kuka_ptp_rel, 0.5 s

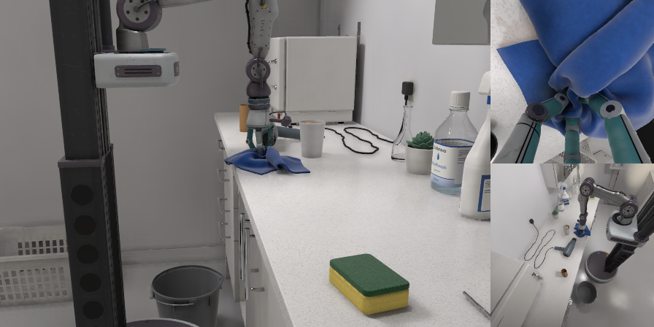R joints 3 68 117 -8 162, 367 -15 881, 4 0 -100, -97 -26 -4, 2, tips 0 -6 126, 8 4 125, -8 4 117. Torso joints 806. Camera 178 -1282 1178, 11 96 -24, 99 -12 -1

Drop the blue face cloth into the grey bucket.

PTP_REL {A1 4.96, A2 1.27, A3 -12.63, A4 11.41, A5 0.28}
GRIP(36.8)
